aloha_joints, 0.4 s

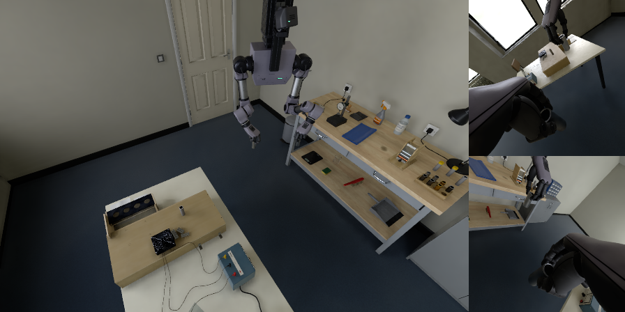R joints 3 -7 127 24 -106 -44, 410 -161 1183, 0 0 -100, 57 82 0, 20, tips 16 30 124, 22 65 125, 5 65 125, -12 43 55, -28 40 50. L joints 3 -7 127 23 -106 -45, 410 159 1182, 0 0 -100, -57 82 0, 20, tips 14 -29 124, 22 -64 125, 5 -64 125, -12 -43 56, -28 -40 50. Torso joints 747. Base. Camera 1554 -379 2192, -71 5 -71, 8 100 -1
[0.057, -0.129, 2.211, 0.410, -1.859, -0.778, 0.21, 0.014, -0.029, 0.124, 0.022, -0.064, 0.125, 0.005, -0.064, 0.125, -0.012, -0.043, 0.056, -0.028, -0.040, 0.050, 0.056, -0.124, 2.213, 0.418, -1.856, -0.776, 0.21, 0.016, 0.030, 0.124, 0.022, 0.065, 0.125, 0.005, 0.065, 0.125, -0.012, 0.043, 0.055, -0.028, 0.040, 0.050, 0.747, 0.000, 0.000, 0.000]

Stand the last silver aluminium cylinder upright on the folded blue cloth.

[0.056, -0.128, 2.211, 0.411, -1.859, -0.777, 0.05, 0.016, -0.050, 0.117, 0.021, -0.054, 0.122, 0.005, -0.053, 0.121, -0.012, -0.043, 0.056, -0.028, -0.040, 0.050, 0.055, -0.126, 2.214, 0.417, -1.855, -0.777, 0.06, 0.018, 0.048, 0.119, 0.021, 0.056, 0.123, 0.005, 0.057, 0.121, -0.012, 0.043, 0.055, -0.027, 0.039, 0.051, 0.747, -0.026, 0.084, 0.066]
